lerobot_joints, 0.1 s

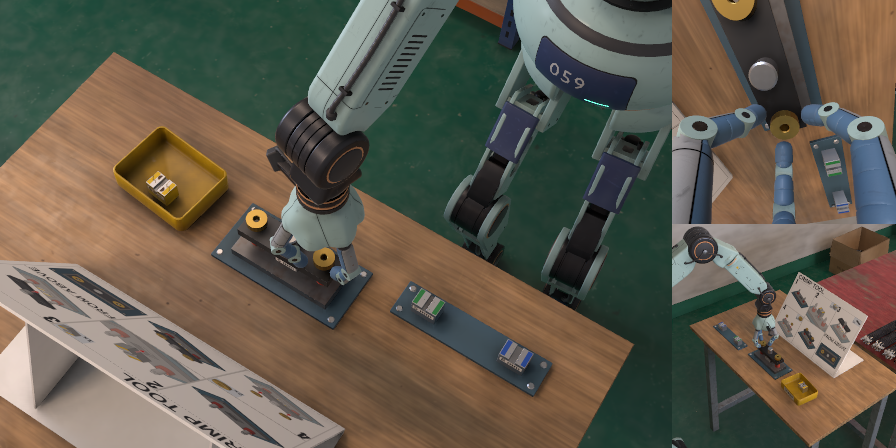R joints 15 42 92 3 39 -149, 508 -144 83, 0 0 -100, -66 75 0, 38, tips 0 -27 147, 23 13 147, -23 13 146. Torso joints 280. Base. Camera 996 180 1191, -42 -26 -87, -54 84 1
{"j1.pos": 15.2, "j2.pos": 41.8, "j3.pos": 92.5, "j4.pos": 3.2, "j5.pos": 38.5, "j6.pos": -148.7, "grip.pos": 26, "thumb_x.pos": 0.0, "thumb_y.pos": -27.2, "thumb_z.pos": 147.0, "index_x.pos": 23.2, "index_y.pos": 13.3, "index_z.pos": 146.6, "middle_x.pos": -22.9, "middle_y.pos": 13.2, "middle_z.pos": 146.4, "t1.pos": 280.0, "forward.pos": 0.0, "left.pos": 0.0, "turn_left.pos": 0.0}

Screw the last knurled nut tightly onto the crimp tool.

{"j1.pos": 15.0, "j2.pos": 42.3, "j3.pos": 92.7, "j4.pos": 3.1, "j5.pos": 37.8, "j6.pos": -165.5, "grip.pos": 20, "thumb_x.pos": 0.0, "thumb_y.pos": -21.2, "thumb_z.pos": 147.0, "index_x.pos": 19.2, "index_y.pos": 11.3, "index_z.pos": 146.6, "middle_x.pos": -19.0, "middle_y.pos": 11.3, "middle_z.pos": 146.4, "t1.pos": 280.0, "forward.pos": -0.1, "left.pos": 0.0, "turn_left.pos": 0.0}
